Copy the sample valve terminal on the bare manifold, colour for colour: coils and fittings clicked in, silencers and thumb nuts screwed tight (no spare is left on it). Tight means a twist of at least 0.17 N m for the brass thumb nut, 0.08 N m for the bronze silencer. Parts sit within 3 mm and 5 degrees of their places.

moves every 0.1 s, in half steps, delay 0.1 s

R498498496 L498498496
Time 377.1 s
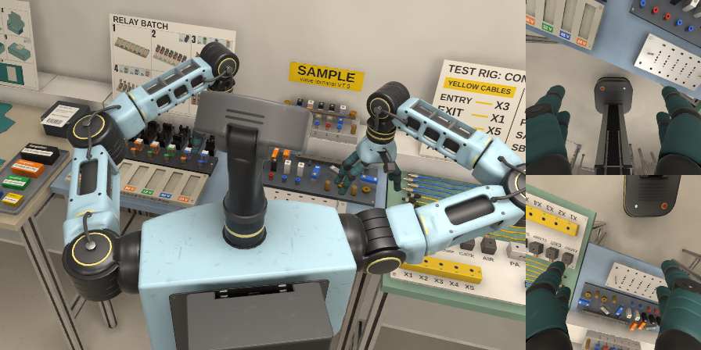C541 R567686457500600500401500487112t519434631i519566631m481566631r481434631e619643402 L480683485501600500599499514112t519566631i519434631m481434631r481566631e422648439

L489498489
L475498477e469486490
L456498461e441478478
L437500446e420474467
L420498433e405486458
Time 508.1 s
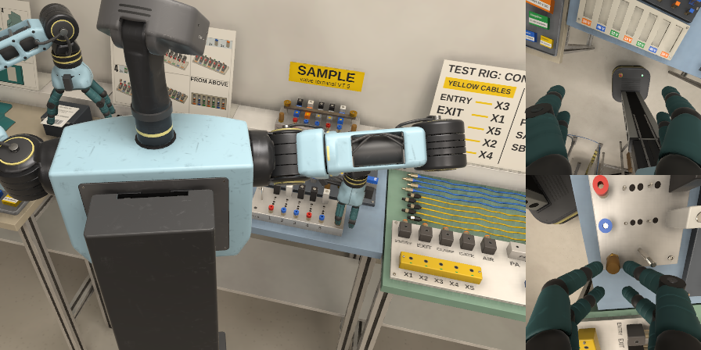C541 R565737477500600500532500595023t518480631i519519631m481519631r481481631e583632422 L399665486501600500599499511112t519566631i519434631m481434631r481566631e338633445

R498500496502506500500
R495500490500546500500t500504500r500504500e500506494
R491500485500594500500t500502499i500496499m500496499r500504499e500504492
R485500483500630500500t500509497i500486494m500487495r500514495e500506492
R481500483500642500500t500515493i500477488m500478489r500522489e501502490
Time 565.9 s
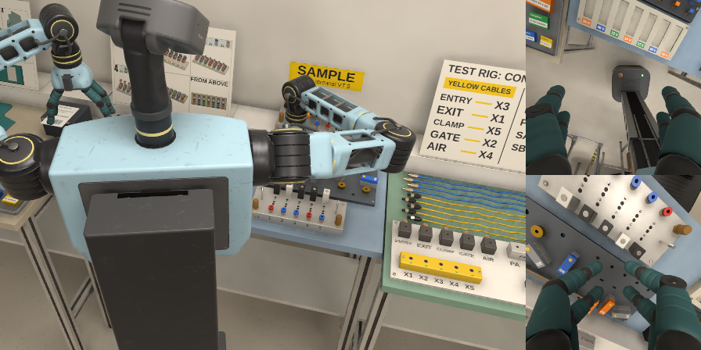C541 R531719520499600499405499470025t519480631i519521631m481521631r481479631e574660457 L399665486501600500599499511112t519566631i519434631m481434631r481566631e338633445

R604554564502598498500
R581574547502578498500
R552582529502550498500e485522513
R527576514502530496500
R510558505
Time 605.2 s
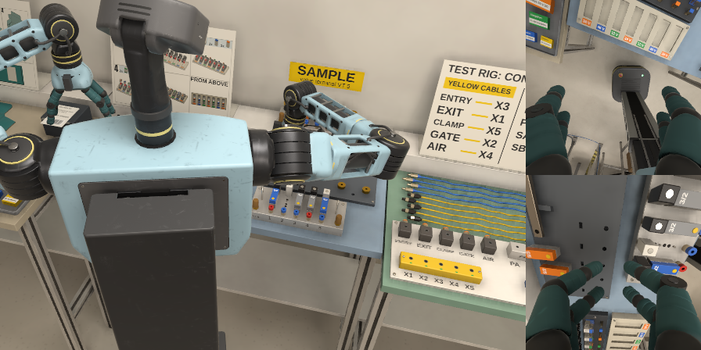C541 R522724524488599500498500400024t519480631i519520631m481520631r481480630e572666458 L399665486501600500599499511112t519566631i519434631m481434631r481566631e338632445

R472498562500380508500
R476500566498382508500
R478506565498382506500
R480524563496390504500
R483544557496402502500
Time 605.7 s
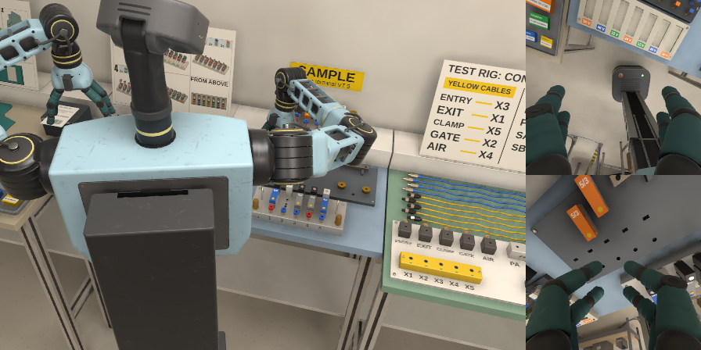C541 R516724538488598486577500436025t519480631i519520631m481520631r481480630e557669474 L399665486501600500599499511112t519566631i519434631m481434631r481566631e338632445

R490558541498430500500
R497562524502458500500
R501552510
R504538502
R504520498
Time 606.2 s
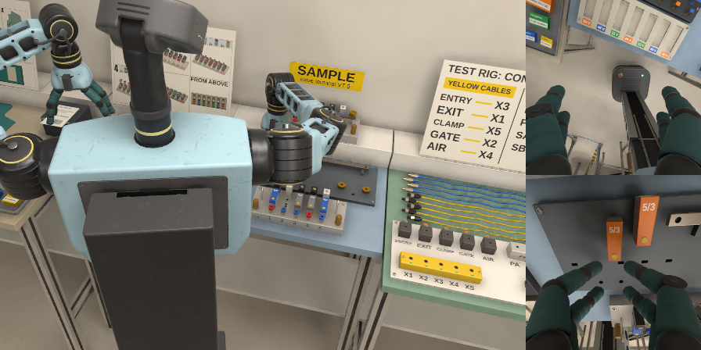C541 R514736545493598480596501472025t519480631i519520631m481520631r481480630e542670483 L398666486501600500599499511112t519566631i519434631m481434631r481566631e338632445

hold
hold
R500500498
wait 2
R500504498
R500510498500502500500
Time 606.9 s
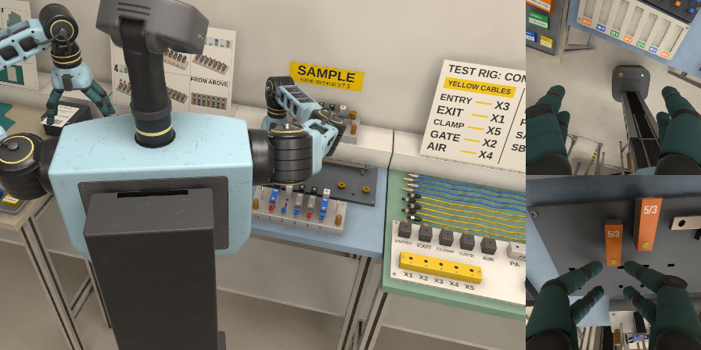C541 R515738545494598481596501472025t519480631i519520631m481520631r481480630e541671483 L398665486501600500599499511112t519566631i519434631m481434631r481566631e338632445

R500514498
R500514498
R500512498
R500508498
hold
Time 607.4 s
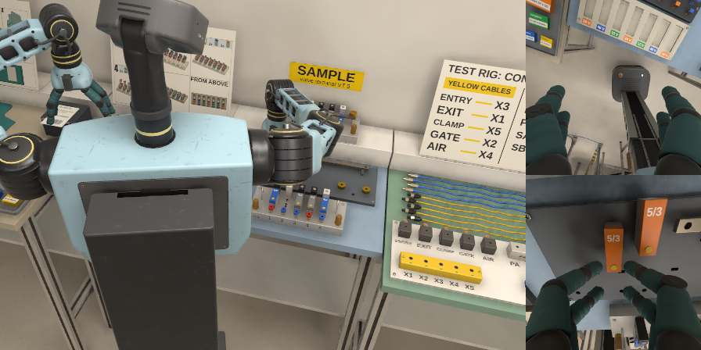C541 R514741545494598480596501471025t519480631i519520631m481520631r481480630e540672483 L398665486501600500599499511112t519566631i519434631m481434631r481566631e338632445

hold
hold
Rt500504500i500496500m500496500r500504500
R500500498
Ri500496500m500496500
Rt500504500i500496500m500496500r500504500
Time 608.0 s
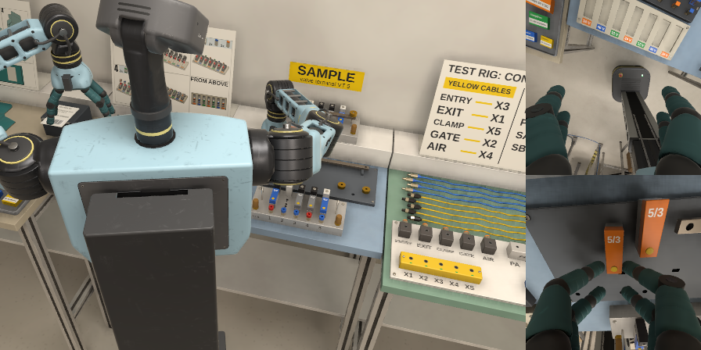C541 R514741545494598480596501471019t519483631i519518631m481518631r481483630e539672483 L398665486501600500599499511112t519566631i519434631m481434631r481566631e338632445

Ri500496500m500496500
Rt500501500i500501500m500496500r500503500
Rt500501500i500497499m500498500r500501500
Rt500506498i500489496m500492497r500508497
Rt500511496i500482493m500486494r500515494
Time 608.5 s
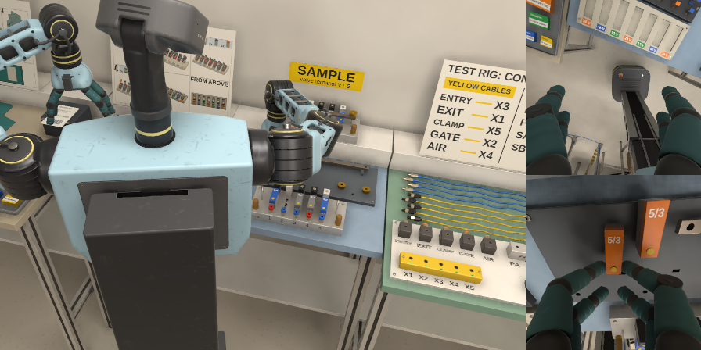C541 R514741545494598481596501471016t519485631i519516631m481513631r481486630e539672483 L398665486501600500599499511112t519566631i519434631m481434631r481566631e338632445

Rt500512495i500481492m500484492r500516493
Rt500513495i500480492m500488494r500512495
hold
R500494496
R500486496
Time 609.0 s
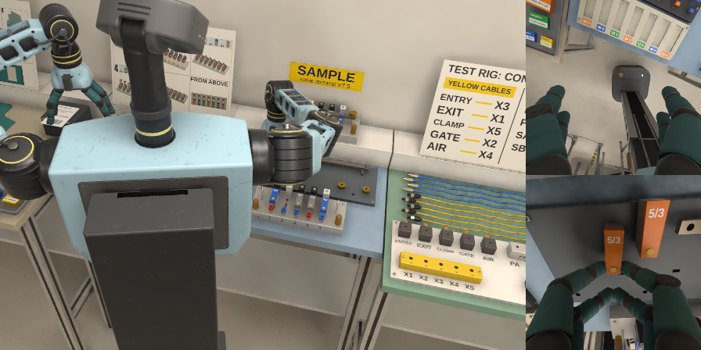C541 R514741545494598480596501471013t519486630i519514631m481506628r481494628e539672483 L398665486501600500599499511112t519566631i519434631m481434631r481566631e338632445

R502472496
R500454496
R501432488
R503412476
R507402455498498500500
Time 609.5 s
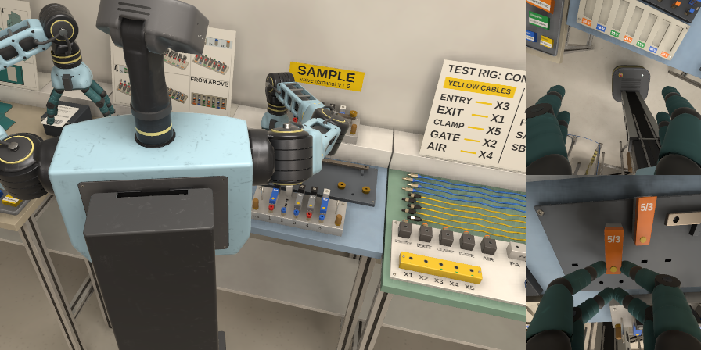C541 R514733544494598481596501471013t519486630i519514631m481506628r481494628e542670483 L398666486501600500599499511112t519566631i519434631m481434631r481566631e338632445

R510404433
R513420409498496500500
R515440389
R519464375498496500500
R520482367
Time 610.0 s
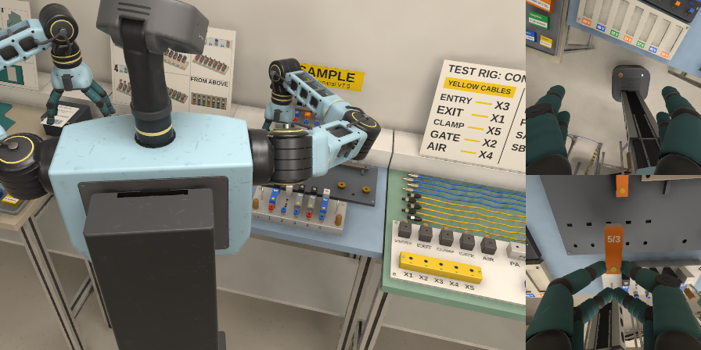C541 R517715528494598482596500473013t519486630i519514631m481506628r481494628e559666474 L398665486501600500599499511112t519566631i519434631m481434631r481566631e338633445

R520496363496496500500
R518502363
R516508367496496500500
R514514373
R512534397
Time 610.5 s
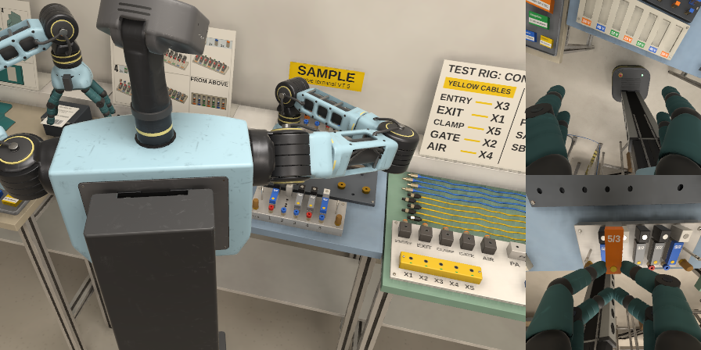C541 R521715499495598482597500476013t519486630i519515631m481506628r481494628e575659456 L399665486501600500599499511112t519566631i519434631m481434631r481566631e338633445

R508564435496498502500
R502582470
R499584490
R500566496
R500546496
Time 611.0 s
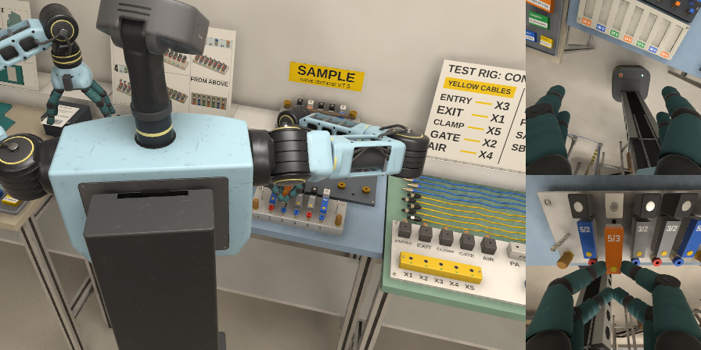C541 R522730489495598479597500477013t519486630i519515631m481506628r481494628e579657448 L399666486501600500599499511112t519566631i519434631m481434631r481566631e338633445

R500526496
R500512496
hold
hold
hold
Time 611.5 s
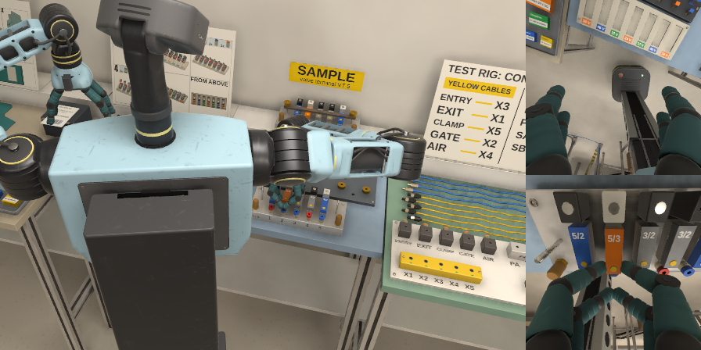C541 R522734488495598480597500477013t519486630i519515631m481506628r481494628e578660448 L399665486501600500599499511112t519566631i519434631m481434631r481566631e338632445

R500502498506498496500
R500506498510496491500
R500508496510496491500
R500508496
R500508498
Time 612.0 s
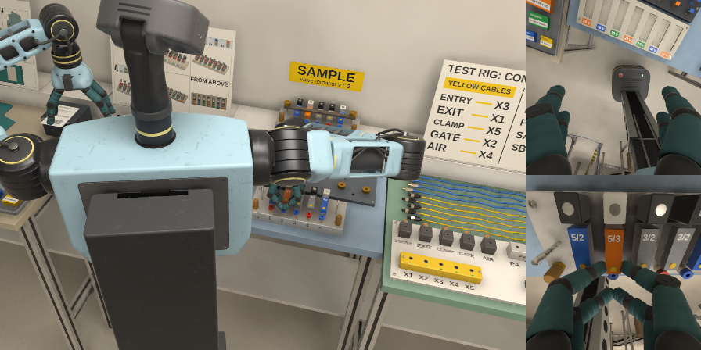C541 R522736488499599484598498478013t519486630i519515631m481506628r481494628e578660448 L399665486501600500599499511112t519566631i519434631m481434631r481566631e338633445

R500508498
R500508498
R500506498i500480490
hold
hold
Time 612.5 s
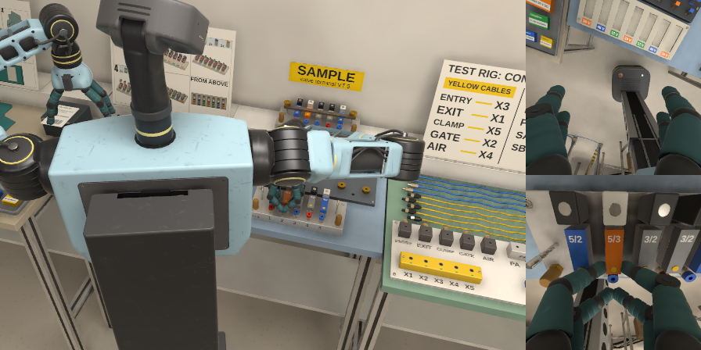C541 R522737488499599484598497478012t519486630i519514631m481506628r481494628e578661448 L399665486501600500599499511112t519566631i519434631m481434631r481566631e338632445

hold
Rt500509497i500484494m500492497r500507497
Rt500503499i500495498m500497499r500503499
Rt500499500i500501500m500501500r500499500
Rt500497500i500503500m500503500r500497500
Rt500496500i500503500m500504500r500496500
hold
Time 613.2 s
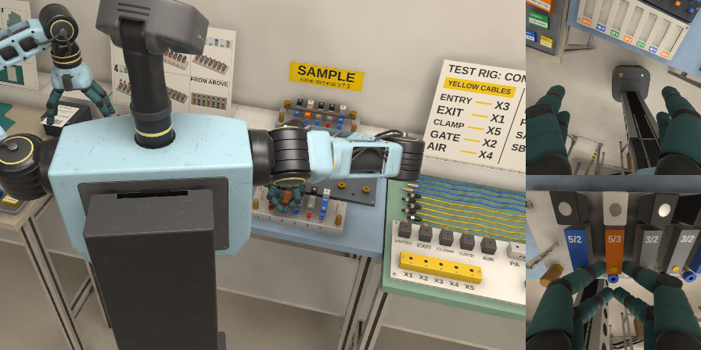C541 R522737488499599485598497478015t519486630i519517631m481507628r481492628e578661448 L398665486501600500599499511112t519566631i519434631m481434631r481566631e338633445

Rt500496501i500503500
Rt500496501
Rt500495501i500504501
Ri500504501
R498500500t500494502i500505501
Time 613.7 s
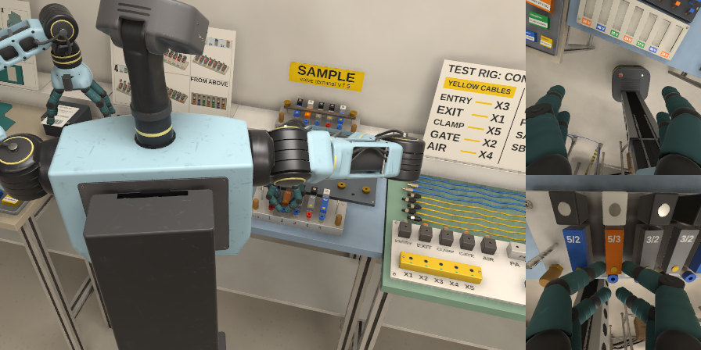C541 R522737488499599485598497478017t519484630i519517630m481510628r481489628e578661448 L399665486501600500599499511112t519566631i519434631m481434631r481566631e338633445

R500492500t500495501
R500484498
R500466498i500502501
R504452502500504500500t500502500i500499500
R521452521502522502500i500498500
